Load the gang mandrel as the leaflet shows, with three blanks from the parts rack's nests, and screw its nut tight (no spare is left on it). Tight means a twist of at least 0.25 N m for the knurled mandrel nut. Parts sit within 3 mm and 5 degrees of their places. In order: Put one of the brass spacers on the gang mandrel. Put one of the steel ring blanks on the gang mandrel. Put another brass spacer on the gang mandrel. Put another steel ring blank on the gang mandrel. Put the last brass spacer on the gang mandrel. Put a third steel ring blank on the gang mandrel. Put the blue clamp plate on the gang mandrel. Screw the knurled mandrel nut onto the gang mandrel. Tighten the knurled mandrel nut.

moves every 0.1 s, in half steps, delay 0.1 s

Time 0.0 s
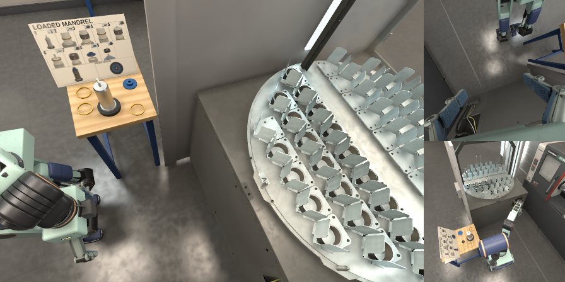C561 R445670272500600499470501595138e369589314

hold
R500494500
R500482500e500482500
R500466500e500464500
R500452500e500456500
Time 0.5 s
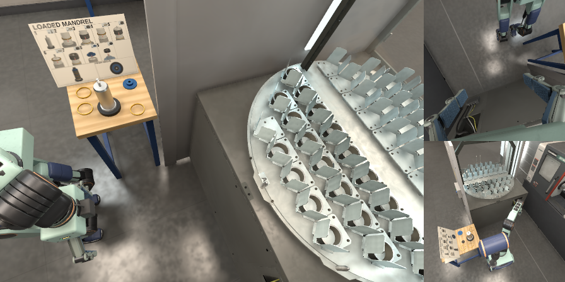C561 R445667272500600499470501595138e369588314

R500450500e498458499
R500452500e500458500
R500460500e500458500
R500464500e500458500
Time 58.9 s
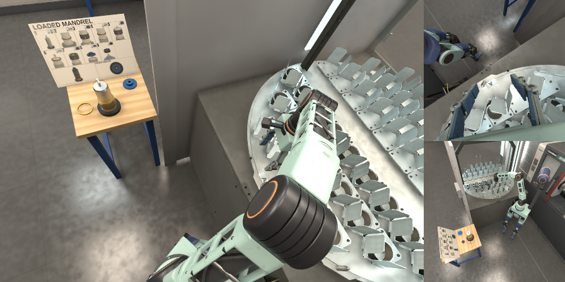C561 R577676334492600498488501599087e540579264

R602512494502478504500
R604512493501478502500
R604512493501478502500e569558517
R596512495501480502500e566562516
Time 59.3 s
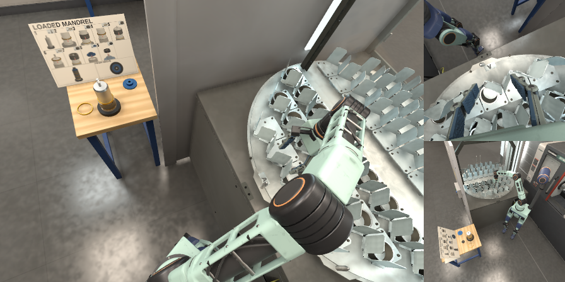C561 R599678332489599496471501596087e554589269

R587510495501482502500
R565508497500486500500
R539506498500492500500
R520502499
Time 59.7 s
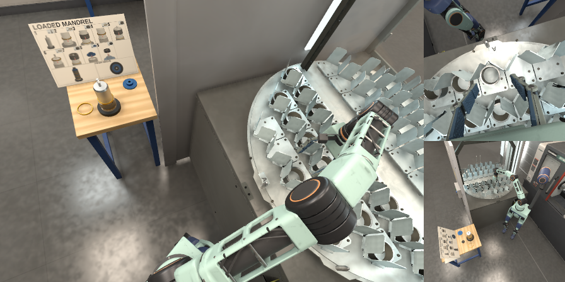C561 R618680331487599494459500591087e566602273

hold
R502500499
hold
hold
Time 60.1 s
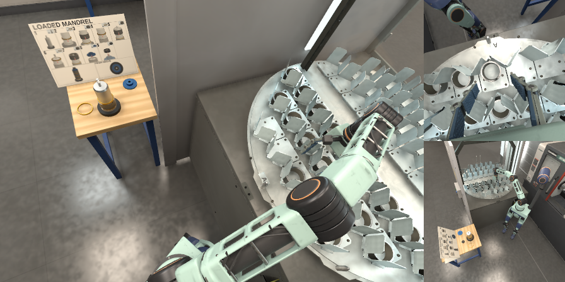C561 R620680331487599494458500591087e567605274

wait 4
R498500501
R496500502
hold
hold
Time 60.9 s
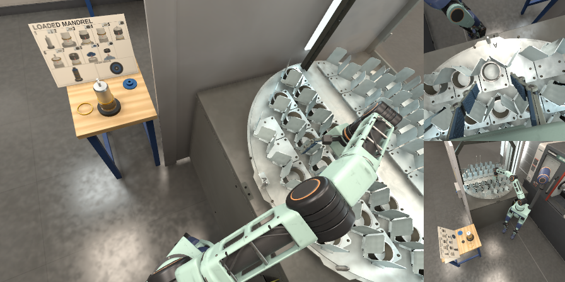C561 R620680331487599494458500591087e567604274

hold
R498512492
R495530485
R496550482
R498566487500502500500
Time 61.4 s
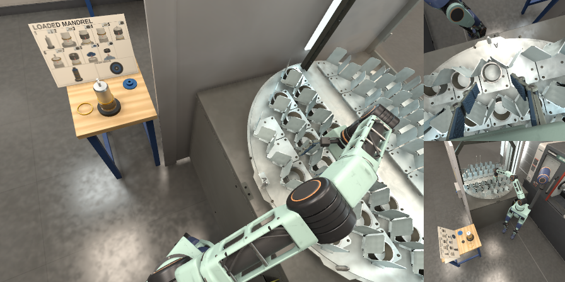C561 R619683330487599494458500591087e567603272

R499566494
R499558498
R502548499
R503540501e513516500
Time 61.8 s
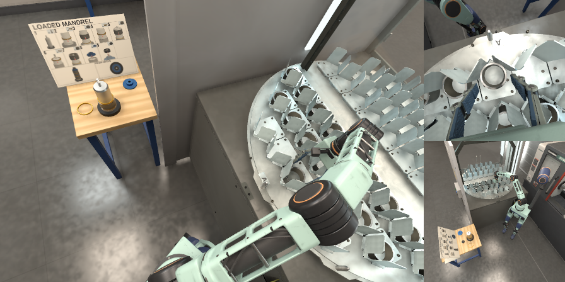C561 R619697328487599494458500591087e569605272

R501534502
R501528502
R501516502
hold
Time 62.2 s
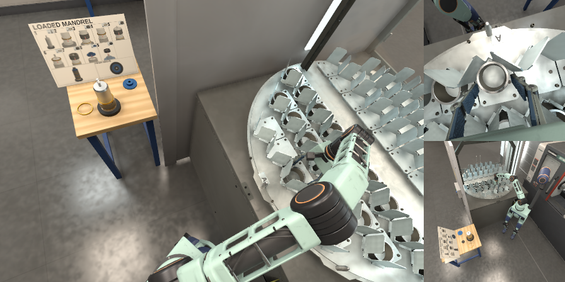C561 R619704328487599494458500591087e571608273

hold
hold
hold
R497500499500500500494
R494500496
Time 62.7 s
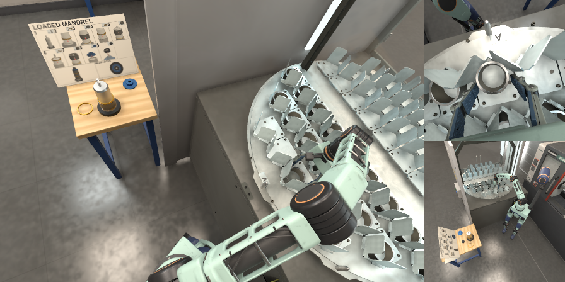C561 R620705329487599494458500591087e571608273

R494500496
R496502496
R497502499
hold
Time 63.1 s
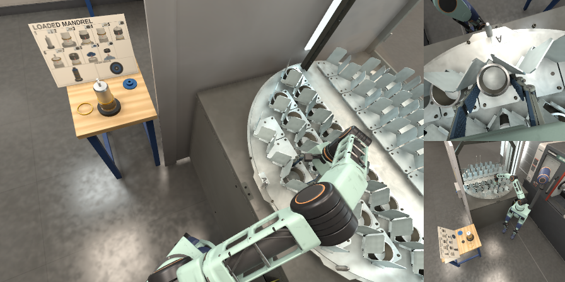C561 R618705328487599494458500591081e570607272

R500500500500500500485
R500500500
hold
hold
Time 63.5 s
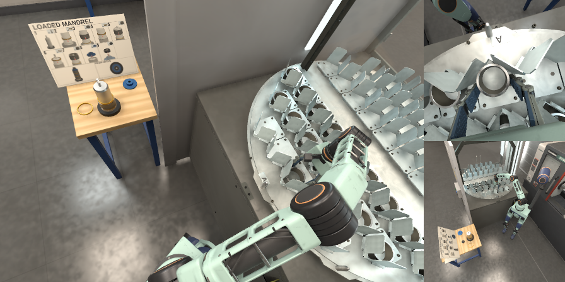C561 R618705328487599494458500591078e570607272

R500496500
R503482501
R503462501
R501438502
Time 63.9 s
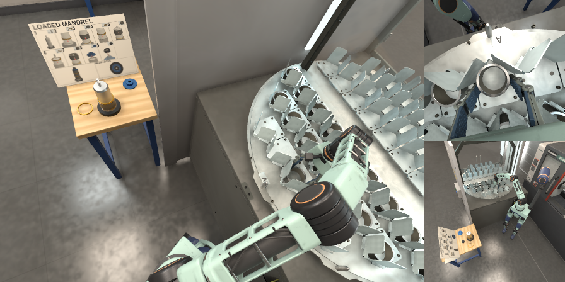C561 R619703328487599494458500591077e570607272

R497418499
R494400496
R486396494
R460412491e469454478
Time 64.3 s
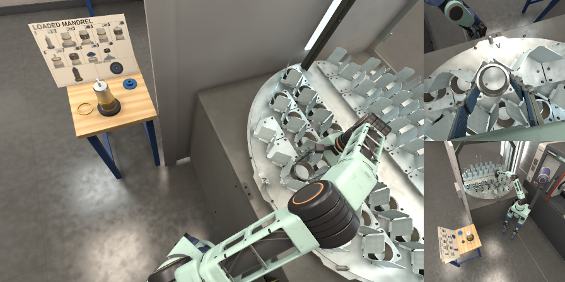C561 R618685327488599494458500591077e566601271

R434438488
R414468485
R408488486
R425498488
